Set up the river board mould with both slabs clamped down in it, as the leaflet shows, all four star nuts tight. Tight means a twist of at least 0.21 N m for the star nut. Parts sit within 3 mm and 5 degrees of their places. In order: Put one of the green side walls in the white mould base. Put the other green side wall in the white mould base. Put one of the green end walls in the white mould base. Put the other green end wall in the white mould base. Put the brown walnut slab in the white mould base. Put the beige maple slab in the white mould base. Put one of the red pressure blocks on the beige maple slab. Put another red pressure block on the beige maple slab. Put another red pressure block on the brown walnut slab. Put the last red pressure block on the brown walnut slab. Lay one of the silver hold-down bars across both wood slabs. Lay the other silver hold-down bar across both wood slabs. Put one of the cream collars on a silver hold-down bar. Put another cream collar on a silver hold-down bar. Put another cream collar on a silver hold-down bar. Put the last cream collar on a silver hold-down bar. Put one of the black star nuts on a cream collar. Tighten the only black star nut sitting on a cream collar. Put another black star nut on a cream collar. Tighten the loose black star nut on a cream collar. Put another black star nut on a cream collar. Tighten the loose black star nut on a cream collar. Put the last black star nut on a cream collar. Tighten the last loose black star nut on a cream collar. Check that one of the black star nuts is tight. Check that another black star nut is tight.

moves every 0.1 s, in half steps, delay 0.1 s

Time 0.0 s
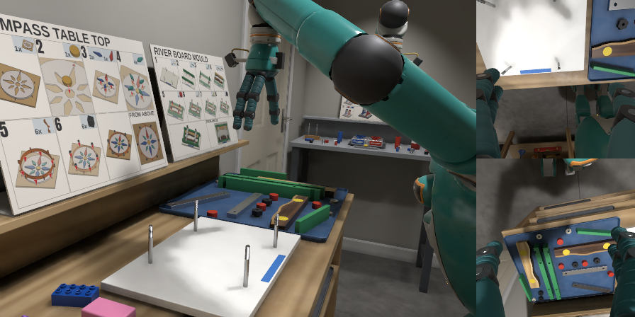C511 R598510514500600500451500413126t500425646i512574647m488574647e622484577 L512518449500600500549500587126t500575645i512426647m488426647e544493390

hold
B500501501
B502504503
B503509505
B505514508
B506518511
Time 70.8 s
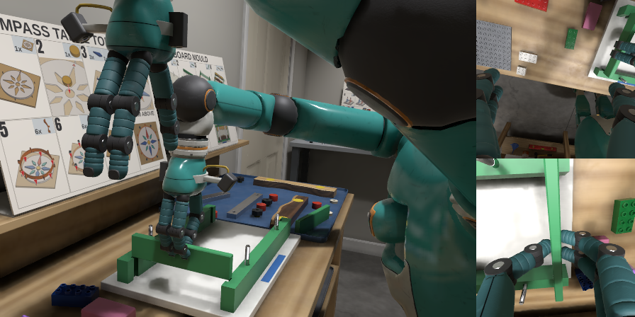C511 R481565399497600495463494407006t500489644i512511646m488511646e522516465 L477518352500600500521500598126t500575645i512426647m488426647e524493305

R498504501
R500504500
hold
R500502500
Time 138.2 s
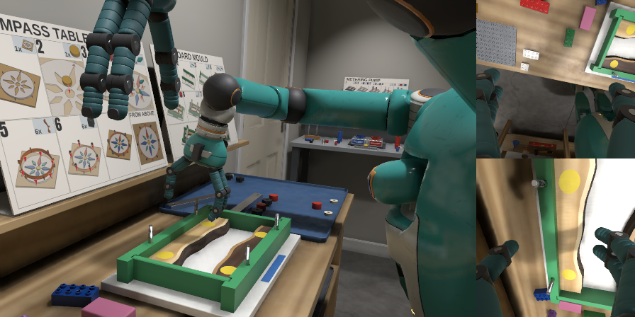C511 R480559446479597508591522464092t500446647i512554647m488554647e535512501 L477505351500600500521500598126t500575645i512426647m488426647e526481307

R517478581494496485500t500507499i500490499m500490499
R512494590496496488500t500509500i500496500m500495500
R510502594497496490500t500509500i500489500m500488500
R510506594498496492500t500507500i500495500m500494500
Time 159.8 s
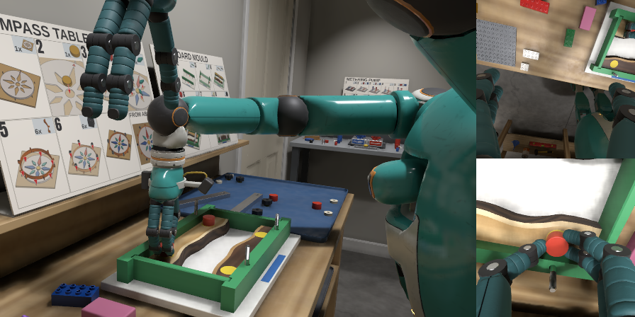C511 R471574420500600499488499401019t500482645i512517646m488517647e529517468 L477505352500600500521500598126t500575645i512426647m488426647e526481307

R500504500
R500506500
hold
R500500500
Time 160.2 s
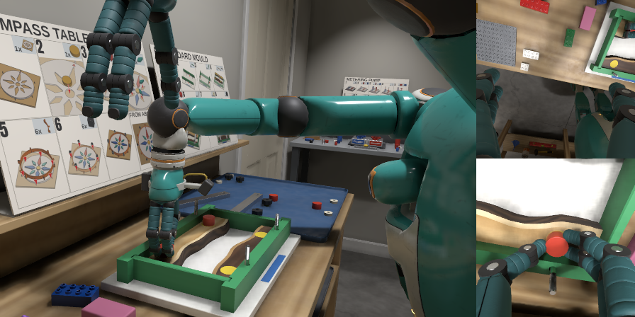C511 R471574420500600499488499401018t500482645i512517646m488517647e529517468 L477505352500600500521500598126t500575645i512426647m488426647e526481307

hold
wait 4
Rt500509497i500493498m500491497
Rt500503499i500498499m500497499
Rt500499500i500501500m500501500
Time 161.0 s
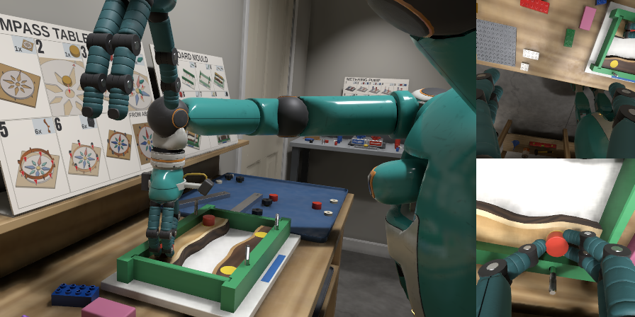C511 R471574420500600499488499401019t500481645i512517646m488517647e529517468 L477505352500600500521500598126t500575645i512426647m488426647e526481307

Rt500498500i500502500m500502500
Rt500497500i500503500m500504500
Rt500496500i500505500m500505500
Rt500493500i500507500m500508500
Rt500495500m500506500
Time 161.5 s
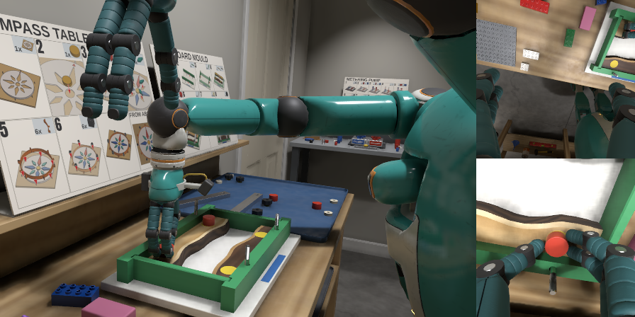C511 R471574420500600499488499401028t500477645i512521646m488522647e529517468 L477505352500600500521500598126t500575645i512426647m488426647e526481307

Rm500503500
hold
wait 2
R500492500
R500482500
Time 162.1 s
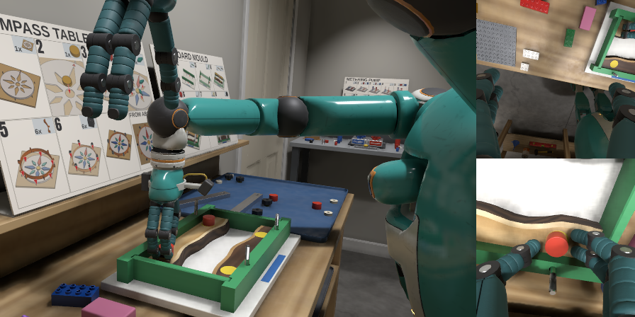C511 R471574420500600499488499401036t500473645i512526646m488526647e529517468 L477505352500600500521500598126t500575645i512426647m488426647e526481307

R500464500
R501450502
R506436512503502501500
R513432525503504501500
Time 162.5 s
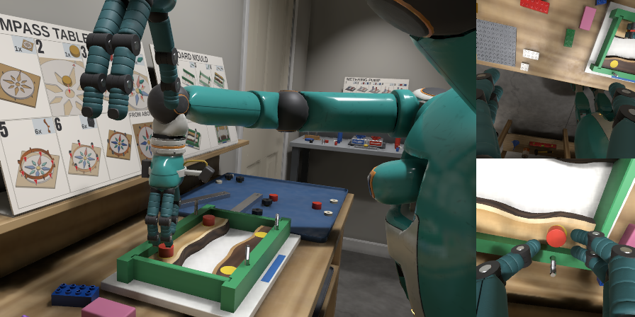C511 R471567420500600499488499401036t500473645i512526646m488526647e529513468 L477505352500600500521500598126t500575645i512426647m488426647e526481307

R527456549500506500500
R539484572500508500500
R541500585499510498500e517506604
R541502585499510498500
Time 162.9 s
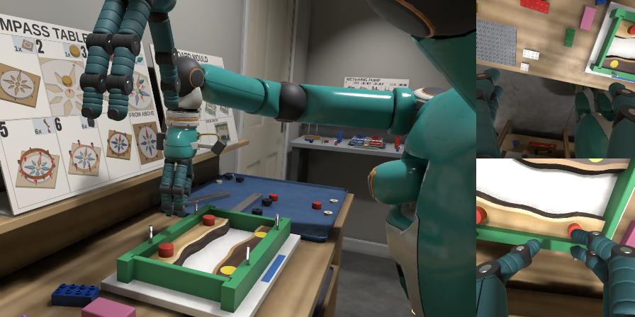C511 R477557430499600500484500401036t500473645i512526646m488526647e530510482 L477505351500600500521500598126t500575645i512426647m488426647e526481307

R540502583501510497500
R538502584501510497500
R538502584499510498500
R541502585500510500500
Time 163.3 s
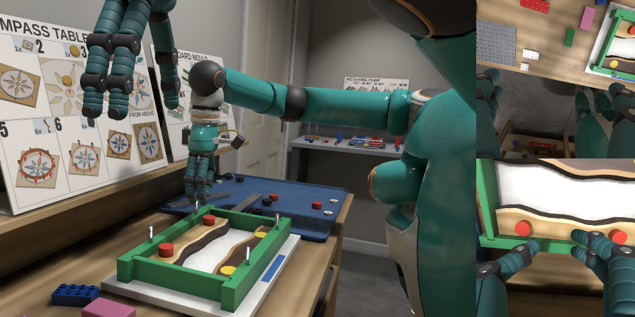C511 R486557449499600500476500403036t500473645i512526646m488526647e536511503 L477505352500600500521500598126t500575645i512426647m488426647e526481307

R543504584502510499500
R542504582501510497500e552496570
R539502581499510498500
R540500583500510500500
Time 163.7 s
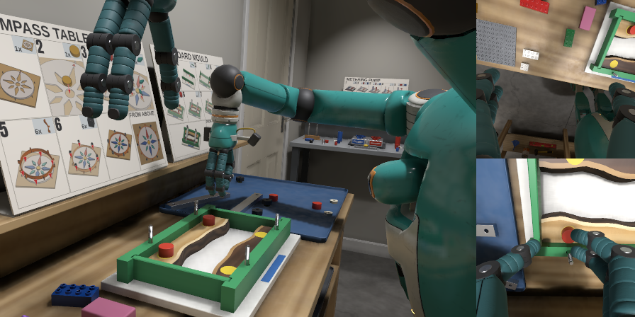C511 R495558468499600500469500405036t500473645i512526646m488526647e547512520 L477505352500600500521500598126t500575645i512426647m488426647e526481307

R543502584500510500500
R543500584499510498500
R542500582501508497500
R540500583502508499500
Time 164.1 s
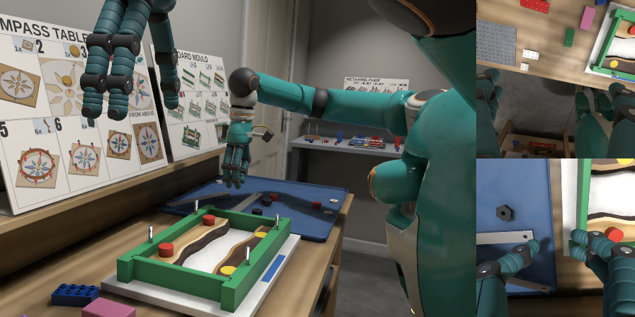C511 R505558486499600500461499408036t500473645i512526646m488526647e561511534 L477505352500600500521500598126t500575645i512426647m488426647e526481307

R539500586500510500500
R538500584500510500500e572478535
R537500582502510499500
R537500580500510500500t500499500i500501500m500501500
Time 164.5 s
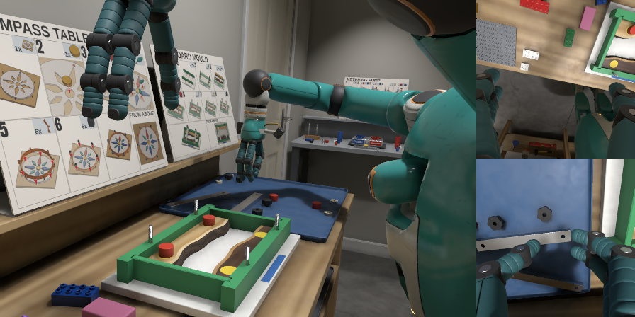C511 R514558505499600500455500411036t500473645i512526646m488526647e577508544 L477505352500600500521500598126t500575645i512426647m488426647e526481307

R539500581499510498500
R542500582500510500500
R542502582500510500500
R542504582500510500500
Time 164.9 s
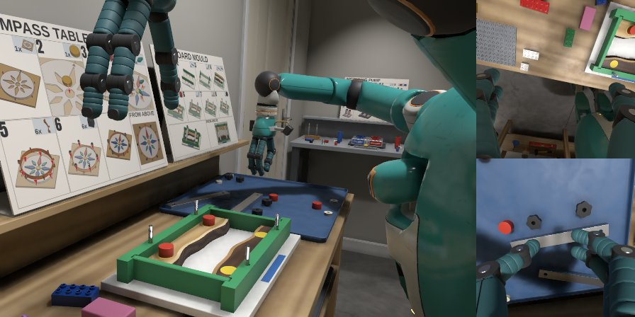C511 R522558523499600500448500414038t500472645i512527646m488527647e593503548 L477505352500600500521500598126t500575645i512426647m488426647e526481307

R541506580502510499500
R542512577502510499500
R533536564500508500500
R523560545500504500500
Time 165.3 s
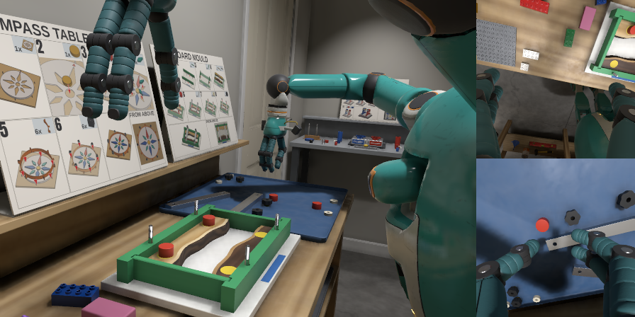C511 R532560541500600500442500419038t500472645i512527646m488527647e606498549 L477505352500600500521500598126t500575645i512426647m488426647e526481307

R512566523
R503556505
R497540499
R497524499
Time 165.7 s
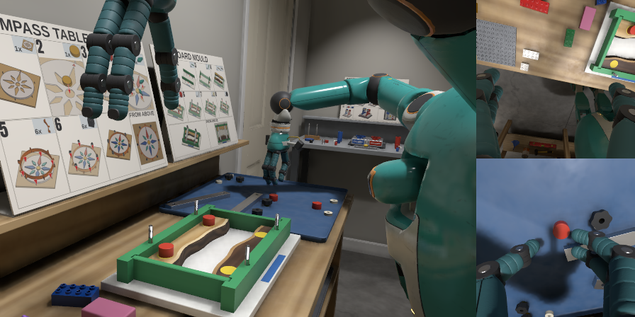C511 R535573547500600500440500420038t500472645i512527646m488527647e608500549 L477505352500600500521500598126t500575645i512426647m488426647e526481307

R500510500
hold
hold
R500502500
R499504498
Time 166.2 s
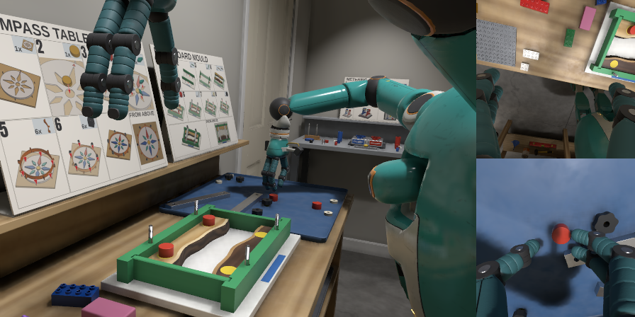C511 R535576547500600500440500420038t500472645i512527646m488527647e607501550 L477505352500600500521500598126t500575645i512426647m488426647e526481307

R498512496500502500500
R498518496m500499500
R498520496t500501500
R498518496
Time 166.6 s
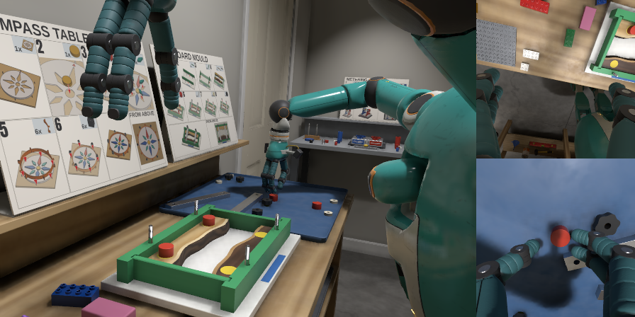C511 R534578546500600500440500420038t500472645i512527646m488527647e607502550 L477505352500600500521500598126t500575645i512426647m488426647e526481307

R498518496e491500500
R499518498
R497512499i500499500
R498504501
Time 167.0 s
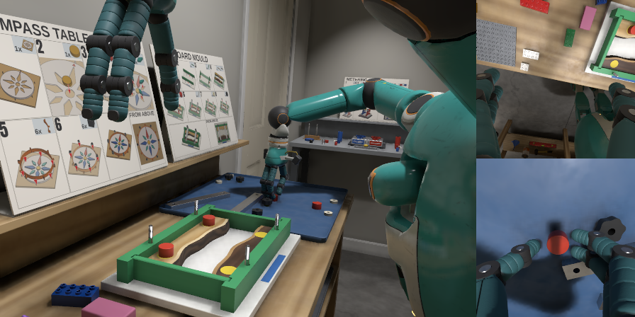C511 R534583546500600500440500420037t500473645i512527646m488526647e605503550 L476506352500600500521500598126t500575645i512426647m488426647e526482307

R500504500
hold
hold
Rt500504500i500495500m500494500
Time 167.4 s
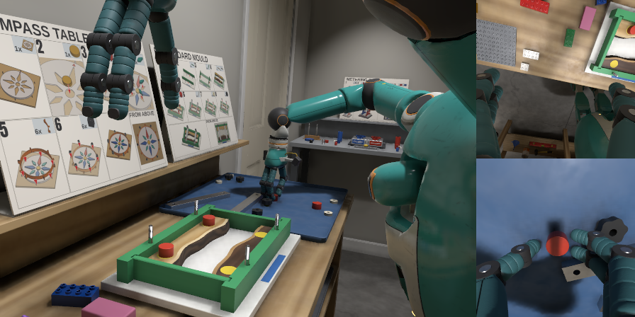C511 R534584546500600500440500420036t500473645i512526646m488526647e605503550 L477505352500600500521500598126t500575645i512426647m488426647e526481307

hold
Rt500504500
Rt500504500i500495500m500494500
Rt500504500i500496500m500494500
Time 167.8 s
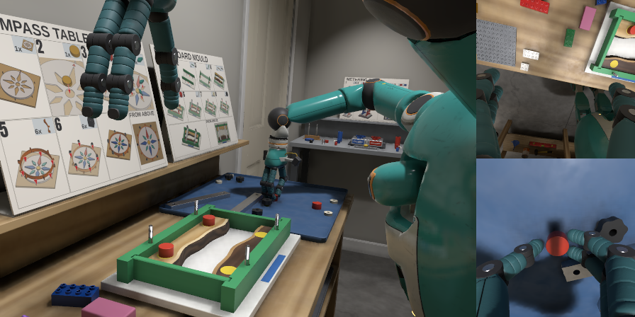C511 R534584546500600500440500420027t500477645i512521646m488521647e605503550 L477505352500600500521500598126t500575645i512426647m488426647e526481307

Rt500504500i500496500
Rt500499500i500495500m500499499
Rt500499500
Rt500501500i500499500m500497499
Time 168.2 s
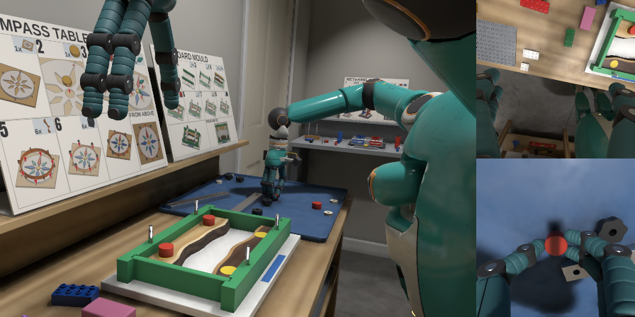C511 R534583546500600500440500420023t500478646i512517647m488518647e605503550 L477505352500600500521500598126t500575645i512426647m488426647e526481307

Rt500509498i500497499m500493499
Rt500514496i500494498m500490498
Rt500512496i500494497m500491497
Rt500512496i500492497m500490496
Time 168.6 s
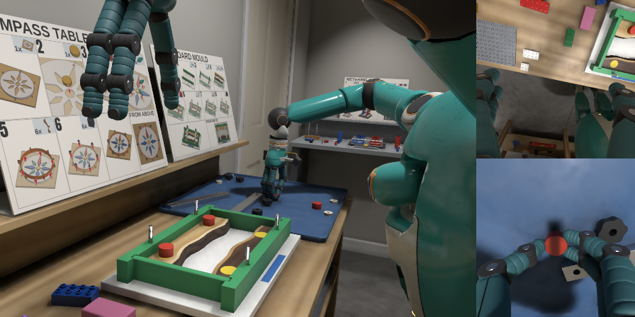C511 R534583546500600500440500420020t500480645i512517647m488516647e605503550 L477505352500600500521500598126t500575645i512426647m488426647e526481307

R499496498m500489496
R499488498
R499474498
R502456499t500512495i500492497m500489496
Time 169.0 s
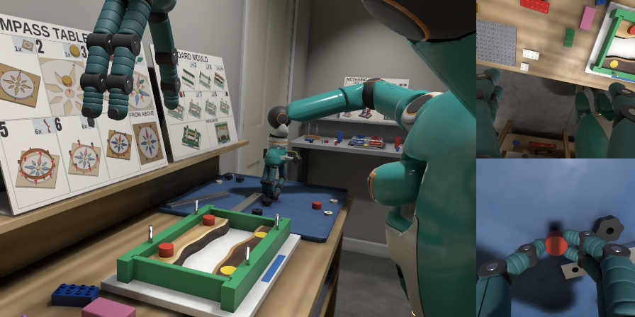C511 R534582545500600500440500420019t500480645i512516646m488516647e605503550 L477505352500600500521500598126t500575645i512426647m488426647e526481307

R501436497498500501500t500513495
R497420495i500491497m500488496
R493416481499498498500
R489422461t500513495
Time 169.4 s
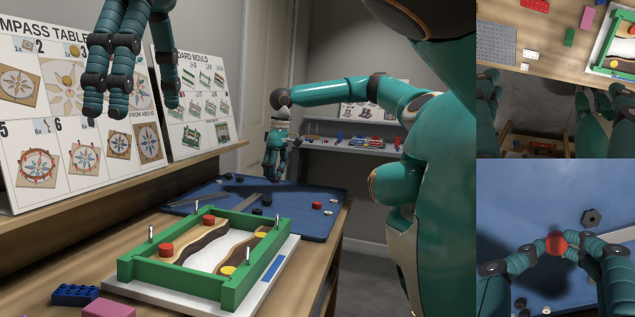C511 R533566544499600500440499420019t500481645i512516646m488516647e607498549 L477505352500600500521500598126t500575645i512426647m488426647e526481307

R484444438t500515494i500490496m500486495
R481474420
R479494410
R476500409
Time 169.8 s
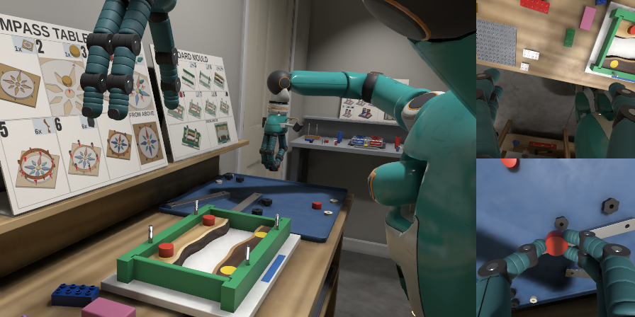C511 R530556529500600500440500420019t500481645i512516646m488516647e603498549 L477505352500600500521500598126t500575645i512426647m488426647e526481307

R476502409e443518493
R476502409
R475500407498500501500
R477504406
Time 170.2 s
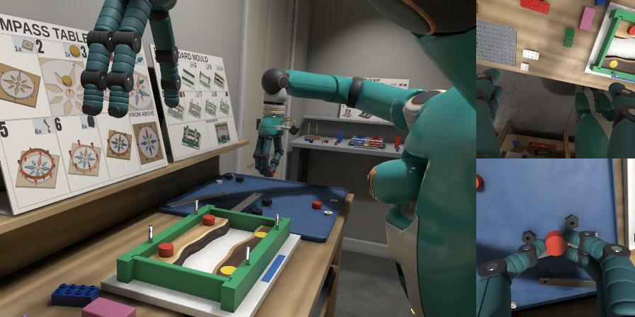C511 R524557509500600500440500420019t500481645i512516646m488516647e590503548 L477505352500600500521500598126t500575645i512426647m488426647e526480307

R479500405
R480500404
R479500403
R479500405
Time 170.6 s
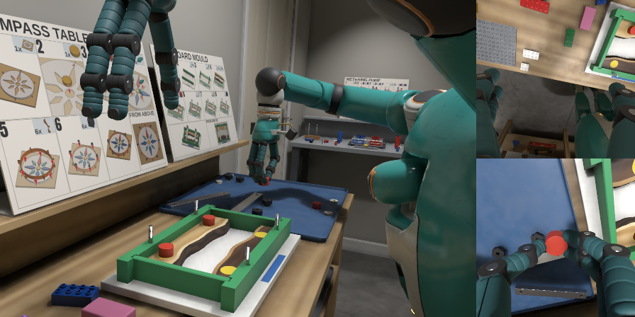C511 R520557488500600500440499420019t500481645i512516646m488516647e574508542 L477505352500600500521500598126t500575645i512426647m488426647e526481307

R477502406e425506451
R476500409
R477498411
R477498411
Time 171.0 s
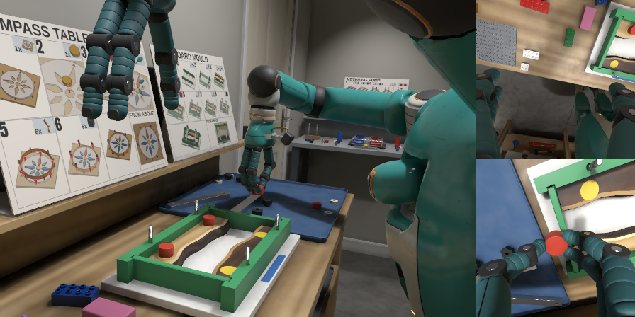C511 R514557467500600499440500420018t500481645i512516646m488516647e557510531 L477505352500600500521500598126t500575645i512426647m488426647e526481307

R479500410
R480500409
R480500409
R479502407
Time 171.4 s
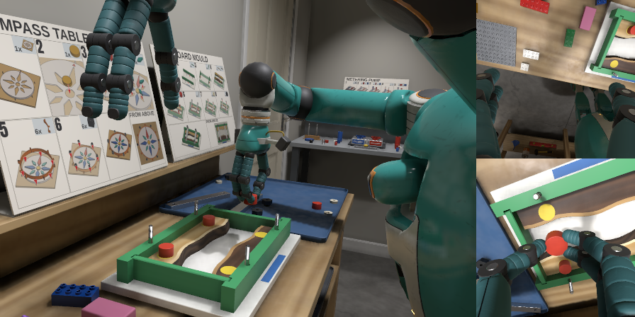C511 R510557447500600500440500420018t500481645i512516646m488516647e543511516 L477505352500600500521500598126t500575645i512426647m488426647e526481307

R478500408
R475500407
R476500409
R479500410e477488415
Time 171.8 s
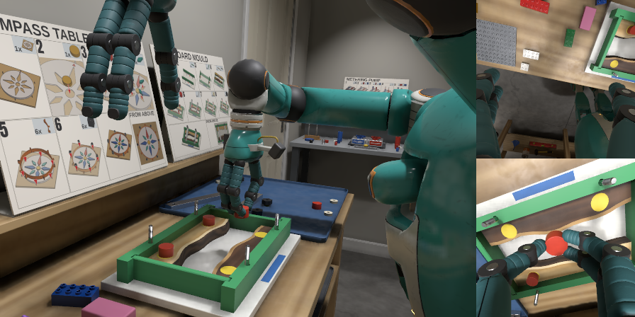C511 R505557426500600500440500420018t500481645i512516646m488516647e533511497 L477505352500600500521500598126t500575645i512426647m488426647e526481307

R480512418
R484534434i500491497m500485494
R489552456
R494554479
